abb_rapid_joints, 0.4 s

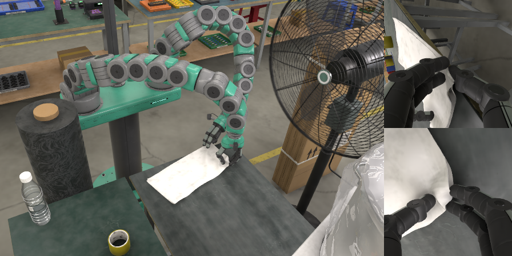R joints -11 23 -16 7 12 27 -28, 660 197 17, 0 -1 -100, 39 92 -1, 14, tips 0 -24 145, 12 9 147, -12 5 147. L joints 18 14 29 30 5 12 -130, 522 187 8, 24 -78 -57, -16 55 -82, 0, tips 0 7 146, 12 -6 147, -12 -10 148. Camera 1355 -520 989, -62 46 -63, 55 83 6
T_ROB_R: MoveAbsJ [-10.5,22.6,-16.4,7.0,11.8,27.2,-27.6], vmax, fine, tool0;
T_ROB_R: g_MoveTo 14.1;
T_ROB_R: Set_thumb [0.0,-24.0,145.0];
T_ROB_R: Set_index [11.5,9.5,146.7];
T_ROB_R: Set_middle [-11.5,4.8,147.3];
T_ROB_L: MoveAbsJ [17.6,14.0,29.4,30.2,5.1,12.4,-130.0], vmax, fine, tool0;
T_ROB_L: g_MoveTo 0.0;
T_ROB_L: Set_thumb [0.0,7.1,146.1];
T_ROB_L: Set_index [11.5,-6.3,147.3];
T_ROB_L: Set_middle [-11.5,-9.9,148.3];

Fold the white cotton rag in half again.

T_ROB_R: MoveAbsJ [-10.5,22.7,-16.4,7.0,11.5,27.2,-27.5], vmax, fine, tool0;
T_ROB_R: g_MoveTo 0.0;
T_ROB_R: Set_thumb [0.0,-8.4,140.0];
T_ROB_R: Set_index [11.5,-3.4,141.4];
T_ROB_R: Set_middle [-11.5,-7.6,141.3];
T_ROB_L: MoveAbsJ [17.6,14.0,29.3,30.2,5.1,12.3,-129.9], vmax, fine, tool0;
T_ROB_L: Set_thumb [0.0,-10.4,136.9];
T_ROB_L: Set_index [11.5,6.9,141.3];
T_ROB_L: Set_middle [-11.5,7.3,141.1];
